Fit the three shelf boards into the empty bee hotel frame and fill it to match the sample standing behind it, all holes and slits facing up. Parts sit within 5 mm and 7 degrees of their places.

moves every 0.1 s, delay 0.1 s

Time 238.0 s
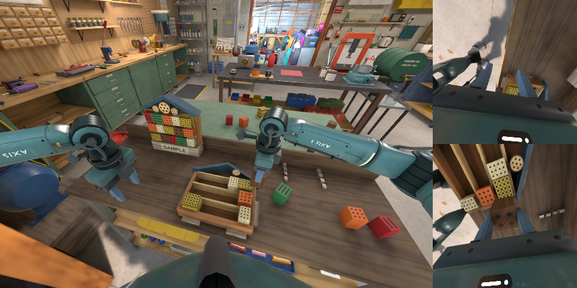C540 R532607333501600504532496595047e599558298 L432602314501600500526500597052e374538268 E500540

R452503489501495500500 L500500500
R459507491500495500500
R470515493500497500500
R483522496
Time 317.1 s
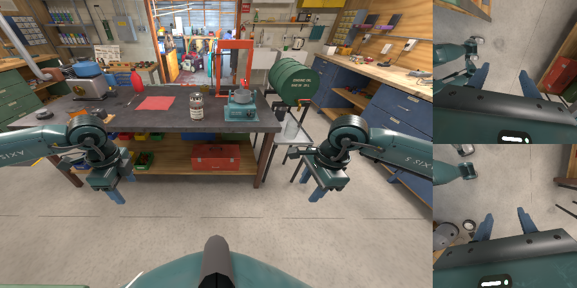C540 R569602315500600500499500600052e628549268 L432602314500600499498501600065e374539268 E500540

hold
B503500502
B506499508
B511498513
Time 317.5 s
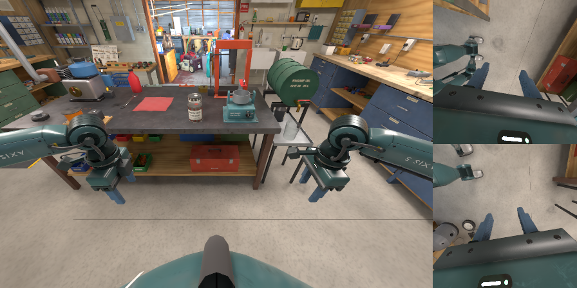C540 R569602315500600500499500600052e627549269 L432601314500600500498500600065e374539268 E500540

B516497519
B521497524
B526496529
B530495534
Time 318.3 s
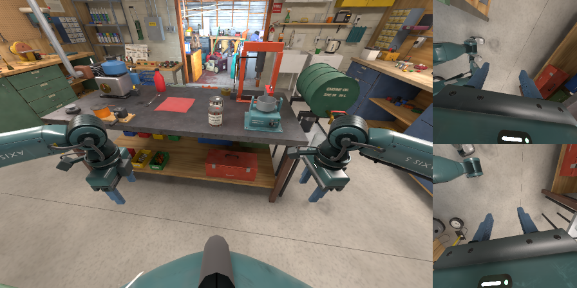C540 R569602315500600500499500600052e627549272 L432601314500600500498500600065e374539268 E500540

B549494558
B553493563
B556493567
B560493571
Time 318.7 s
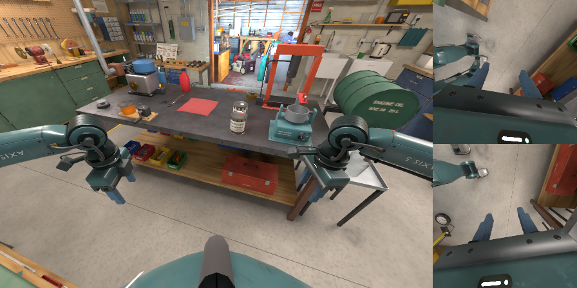C540 R569602315500600500499500600052e627549274 L432601314500600500498500600065e374539268 E500540

B563493573
B564492575
B567492580
B568493581
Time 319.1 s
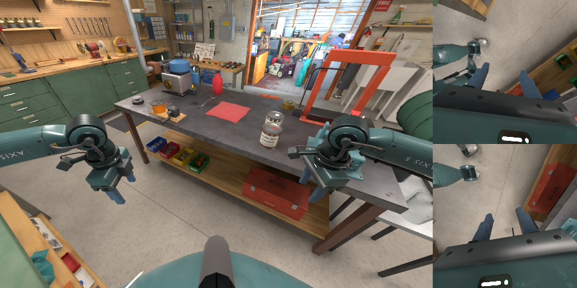C540 R569602315500600500499500600052e627549274 L432601314500600500498500600065e373539267 E500540

B571493584
B572492585
B575492588
B575492588
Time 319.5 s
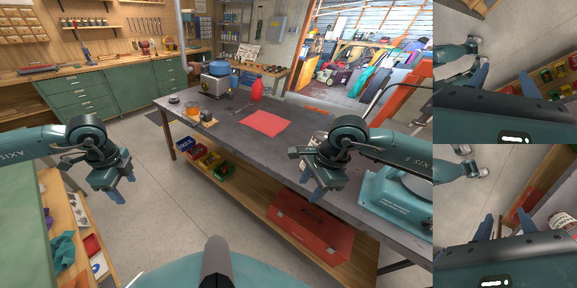C540 R569602315500600500499500600052e627549276 L432601314500600500498500600065e373539268 E500540

B575493588
B577492591
B577492591
B576492589
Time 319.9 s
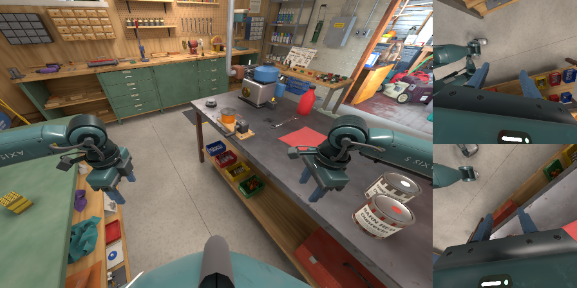C540 R569602315500600500499500600052e627549275 L432602314500600500498500600065e373539268 E500540

B576493589
B575493588
B573492586
B571492585
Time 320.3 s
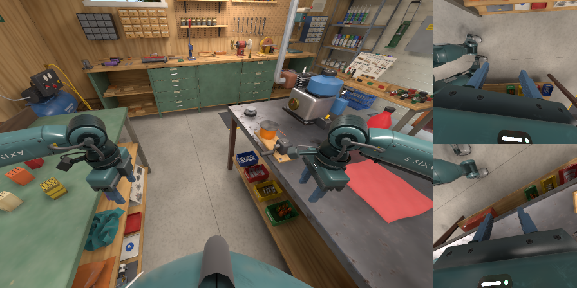C540 R569602315500600500499500600052e627549275 L432602314500600500498500600065e374539267 E500540

B571492584
B569493582
B566493578
B564493576
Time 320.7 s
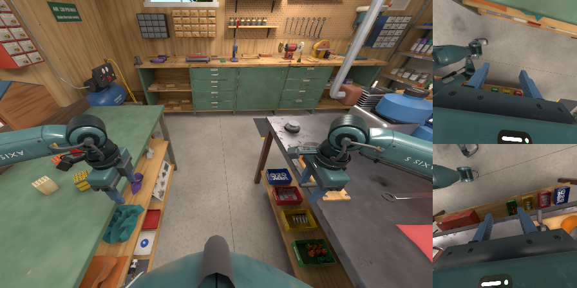C540 R569602315500600500499500600052e627549274 L432602314500600500498500600065e373539267 E500540

B562492573
B559492569
B555493565
B552494562
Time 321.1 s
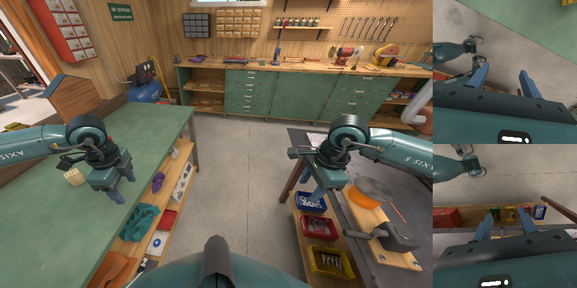C540 R569602315500600500499500600052e627549273 L432602314500600500498500600065e373539267 E500540

B548494558
B544494552
B540494547
B537494543
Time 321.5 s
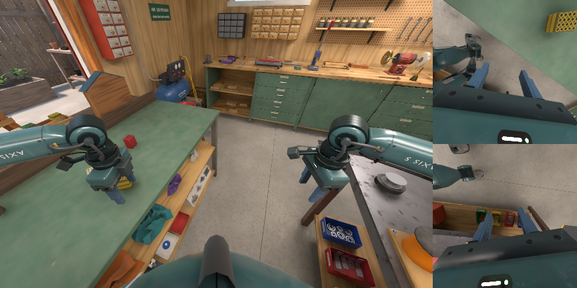C540 R569602315500600500499500600052e627549271 L432602314500600500498500600065e374539268 E500540

B532495538
B528496533
B523497528
B519497522
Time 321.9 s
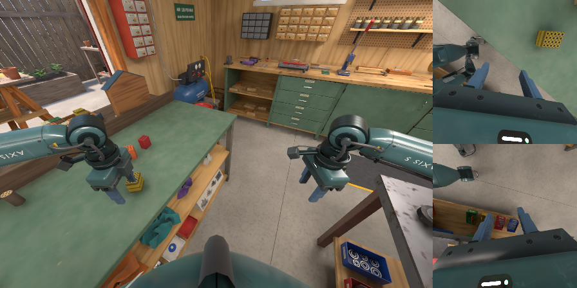C540 R569602315500600500499500600052e627549269 L432602314500600500498500600065e374539267 E500540

B514497517
B509498511
B505499506
hold
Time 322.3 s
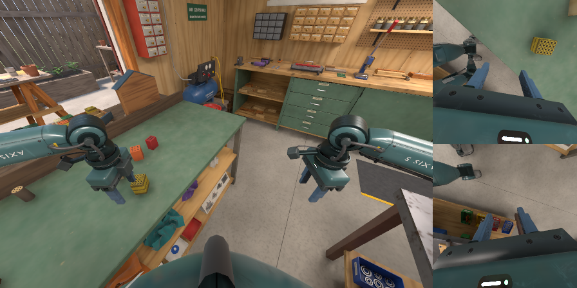C540 R569602315500600500499500600052e627549267 L432602314500600500498500600065e374539268 E500540

hold
hold
hold
B501499505
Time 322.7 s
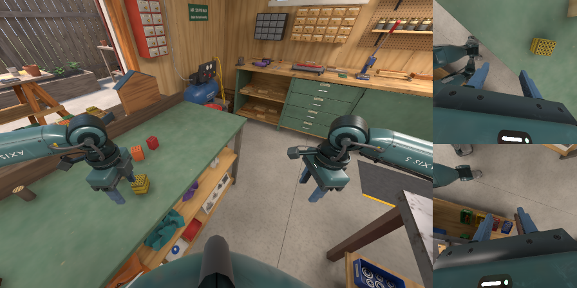C540 R569602315500600500499500600052e628549267 L432602314500600500498500600065e374539268 E500540

B503496512
B506493521
B508491529
B510489537
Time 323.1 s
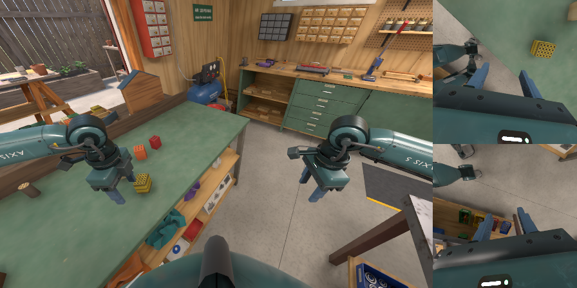C540 R569602315500600500499500600052e628549270 L432601314500600500498500600065e374539267 E500540

B512486544
B514484552
B515482558
B517481563
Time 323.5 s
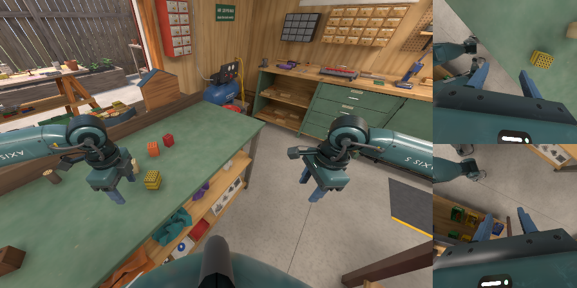C540 R569602315500600500499500600052e627549271 L432601314500600500498500600065e374539266 E500540

B519479569
B520478574
B521476577
B522475582
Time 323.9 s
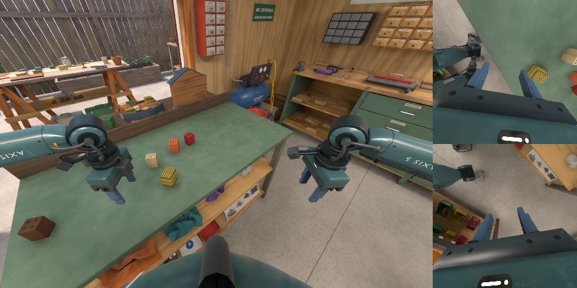C540 R569602315500600500499500600052e627549272 L432602314500600500498500600065e374539265 E500540

B523475584
B523475585
B524475585
B524474587
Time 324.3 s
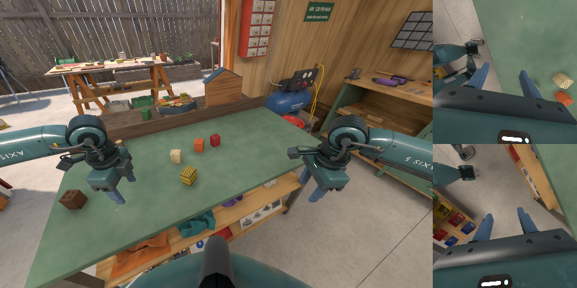C540 R569602315500600500499500600052e627549273 L432602314500600500498500600065e374539265 E500540

B523475585
B523475584
B522476581
B521476578
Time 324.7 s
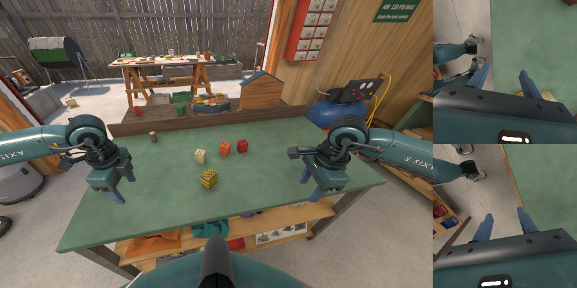C540 R569602315500600500499500600052e627549272 L432601314500600500498500600065e374539265 E500540

B520478574
B519479569
B517481563
B515482558
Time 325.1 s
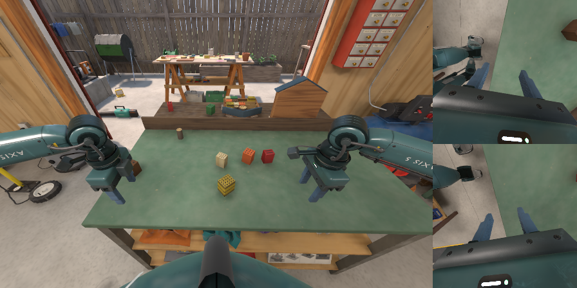C540 R569602315500600500499500600052e627549271 L432602314500600500498500600065e374539266 E500540

B514484551
B512486544
B510489537
B507491529
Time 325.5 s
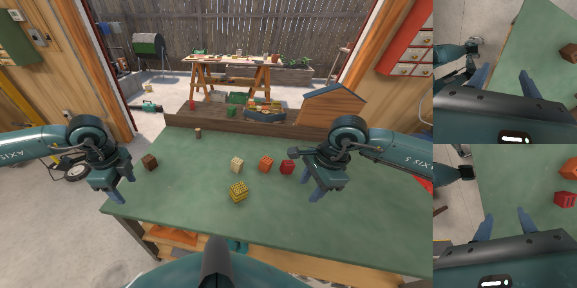C540 R569602315500600500499500600052e627549269 L432602314500600500498500600065e374539266 E500540

B505494520
B503496512
hold
hold
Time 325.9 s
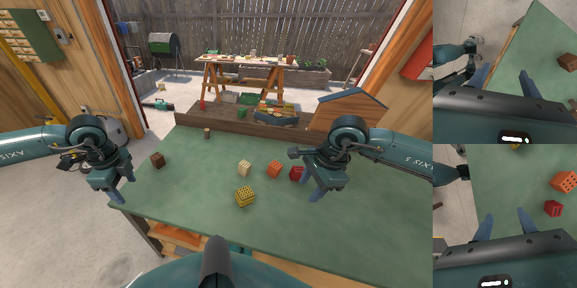C540 R569602315500600500499500600052e628549267 L432602314500600500498500600065e374539268 E500540

hold
hold
hold
R510500496 L516503503500498500503
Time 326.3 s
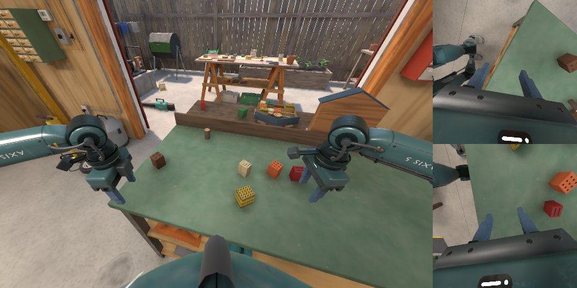C540 R569602315500600500499500600052e628549267 L432602314500600500498500600065e374539268 E500540

R520500492 L533505505500496500500
R529500489 L547507507500495500496
R532500488 L552507508500494500500
R529500489 L555509508500494500500
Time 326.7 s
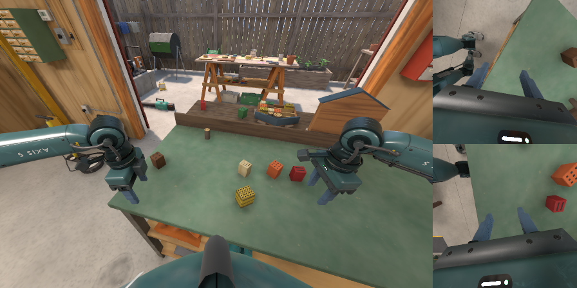C540 R578602312500600500499500600052e632546257 L446604317500600500492500600063e384541283 E500540

R521500492 L555508509500494500500e540504540
R511500496 L556508509500494499500e544502537
L556509509501494499500
L555509508501494500500
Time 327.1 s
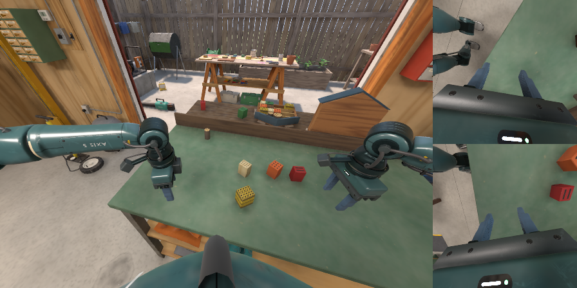C540 R586602309500600500499500600052e634545251 L469607321500600499483501599064e403542299 E500540

L554508508500494500500
L555508509500493499500
L556508509500493499500
L556508509501494500500
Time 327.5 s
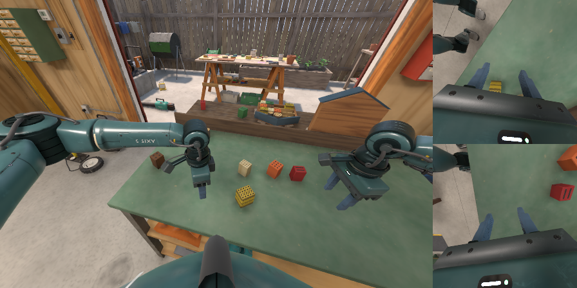C540 R586601309500600500499500600052e634544251 L492611325500600499473501596064e424546308 E500540

L555508509501494500500
L556508509501494499500
L554509508500494499500
L546513507500495499500
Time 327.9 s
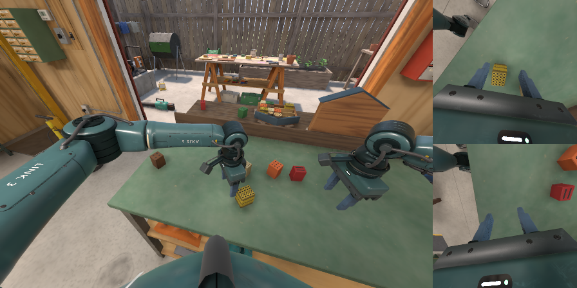C540 R586601309500600500499500600052e634544251 L516614328499600499465500594064e448549310 E500540

L536518507501496499500
L522524505501497500500
L510525503
L502518501
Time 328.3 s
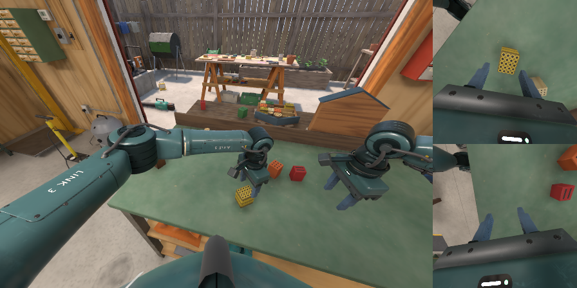C540 R586601309500600500499500600052e634544251 L529622331499600499460500592064e460554307 E500540

L500507501
hold
hold
hold
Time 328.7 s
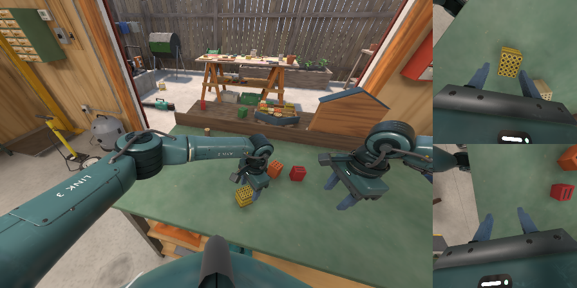C540 R586601309500600500499500600052e634544251 L529626331499600500460500592064e461555307 E500540

L496504504
L494508507500501499500
L494514506
L497517503
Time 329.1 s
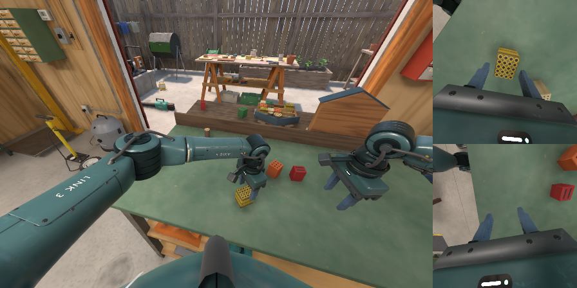C540 R586601309500600500499500600052e634544251 L527629333500600500461500592064e460557307 E500540

L499517501
L500512500
L500506500
hold
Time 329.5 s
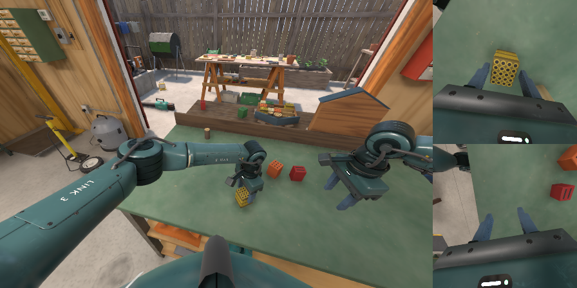C540 R586601309500600500499500600052e634544251 L527634333500600500461500592064e460560306 E500540

hold
L500500500500500500460
L500500500500500500460
L500500500500500500460
L500500500500500500460
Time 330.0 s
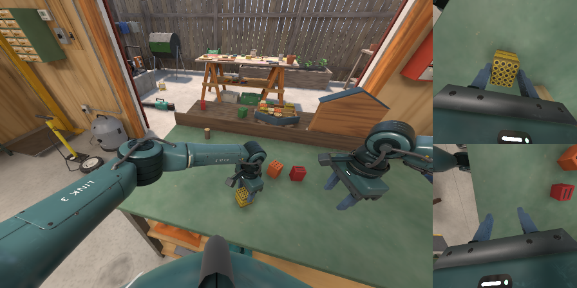C540 R586601309500600500499500600052e634544251 L527634333500600500461500592048e460560306 E500540

L500500500500500500490
L500500500500500500490
L500496500500500500490
L500488500
L500476500
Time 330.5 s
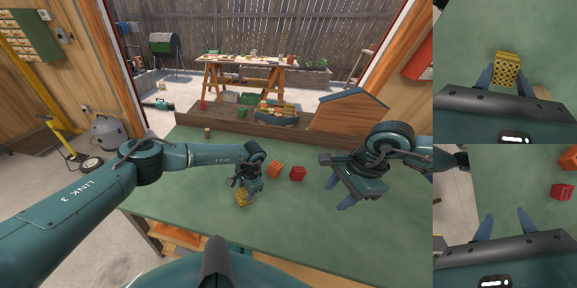C540 R586601309500600500499500600052e634544251 L527633333500600500461500592047e460559307 E500540

L500465500
L499458500
L498455500
L490459498
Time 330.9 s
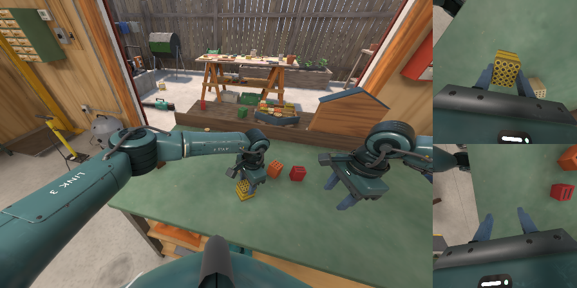C540 R586601309500600500499500600052e634544251 L527618333500600500461500592047e457550309 E500540

L477466496
L463476494
L452487492
L446496490
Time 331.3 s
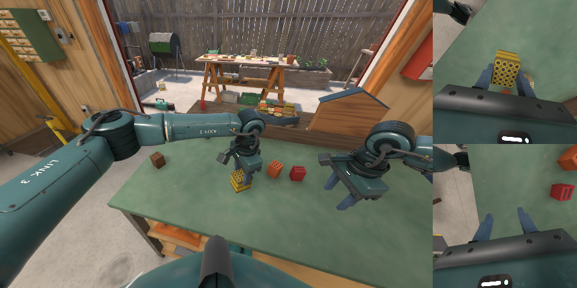C540 R586601309500600500499500600052e634544251 L516605331501600500461500592047e441544311 E500540

L444498490
L445498490
L444498490
L443499490
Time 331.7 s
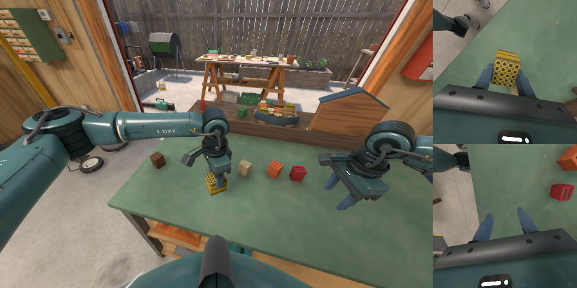C540 R586601309500600500499500600052e634544251 L493604326501600500461500592047e418543306 E500540

L444499491
L444499491500500501500e452495474
L445498490e455493471
L444498490
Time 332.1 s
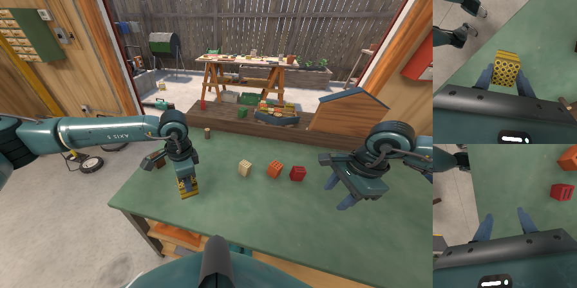C540 R586602309500600500499500600052e634545251 L470603322500600501461500592047e397541295 E500540

L445498490
L445497490
L445498490
L450498491
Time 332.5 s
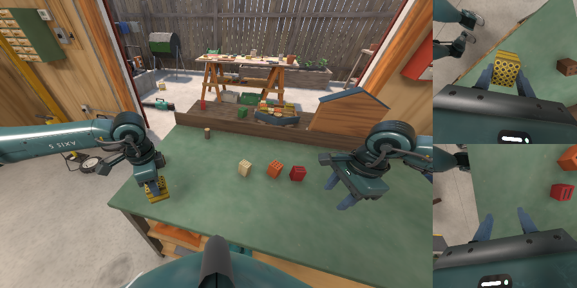C540 R586601309500600500499500600052e634544251 L447602317500600500461500592047e380541278 E500540

L460498493
L475499496
L489500498
L497500500
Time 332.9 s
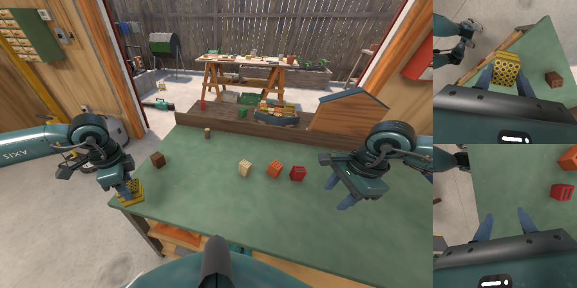C540 R586601309500600500499500600052e634544251 L432601314500600500461500592047e374541267 E500540

hold
hold
R496503513500495500511
R492507527500490500500
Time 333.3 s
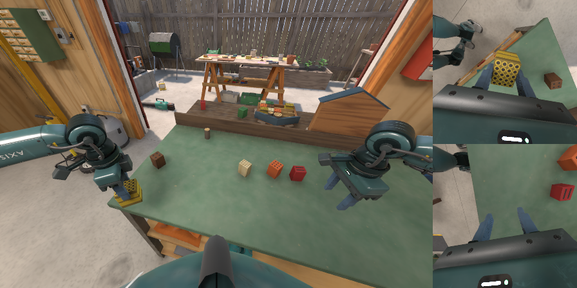C540 R585602311500600500497500600057e633545253 L432601314500600500461500592047e374541268 E500540

R488510540500486500500
R486511545500484500500e483510541
R485512547500483500500e478509544
R485512548500482499500
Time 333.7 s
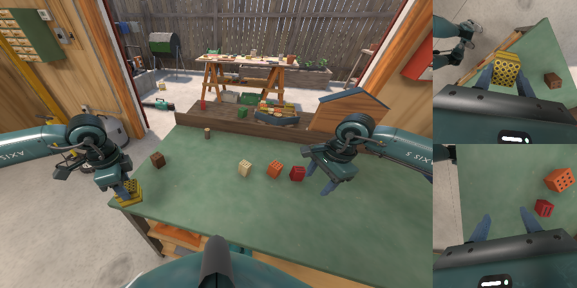C540 R580607328499600500475500597063e626550270 L432602314500600500461500592047e374541268 E500540

R485512549500482499500
R486511549501483500500
R485511549501483500500
R485512547501482500500
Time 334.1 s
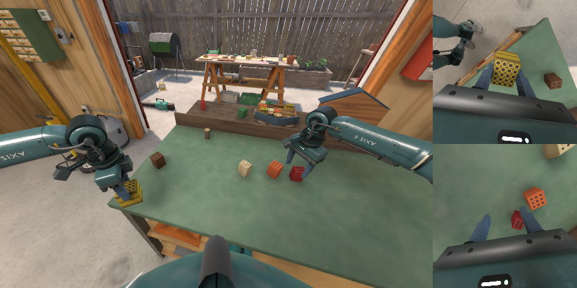C540 R573612349500600499451501587063e614554286 L432602314500600500461500592047e374541268 E500540

R487511542501483500500
R490511535501485500500
R492515528501489500500
R495520520501494500500
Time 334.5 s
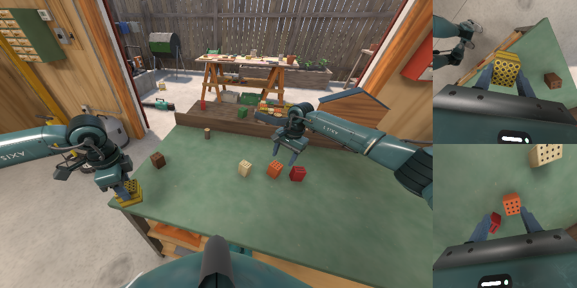C540 R568617364500600499434501575063e601556297 L432602314500600500461500592047e374541268 E500540

R497525512
R499525505
R499516501
R500505501
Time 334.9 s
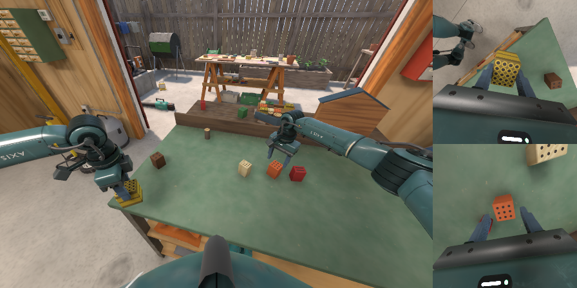C540 R568627367500600500432500574063e596560298 L432602314500600500461500592047e374541268 E500540

hold
hold
R503505500500501500500
R505510500500503500500
R504516500
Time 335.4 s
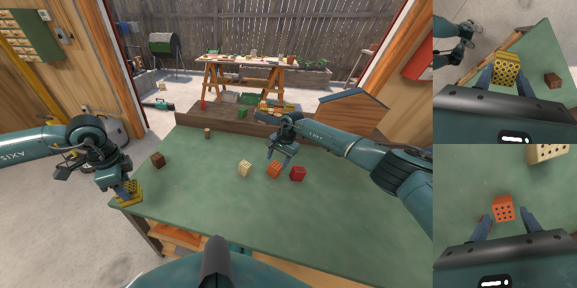C540 R568628367500600500433500574063e596561298 L432602314500600500461500592047e374541268 E500540

R501517501
R500515501
R500511500
hold
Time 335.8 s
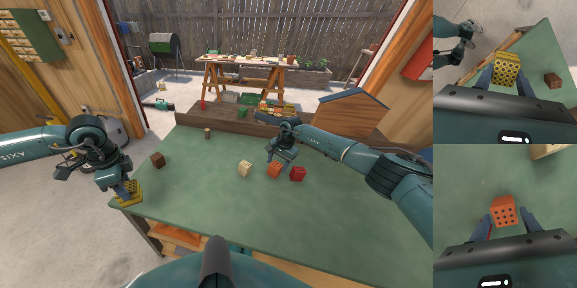C540 R569634367500600500434500576063e594563298 L432602314500600500461500592047e374541268 E500540

R500502500
hold
R500500500500500500460
R500500500500500500460
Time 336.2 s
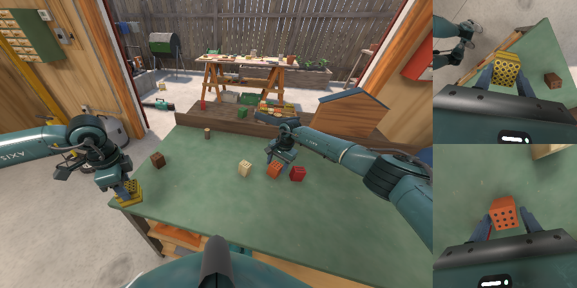C540 R569635367500600500434500576063e594563298 L432602314500600500461500592047e374541268 E500540

R500500500500500500460
R500500500500500500460
R500500500500500500490
R500500500500500500490
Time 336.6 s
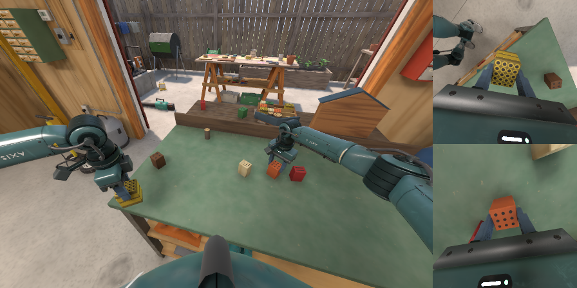C540 R569635367500600500434500576047e594563298 L432602314500600500461500592047e374541268 E500540

R500496500500500500490
R500489500
R500478500
R500468500
R500462500
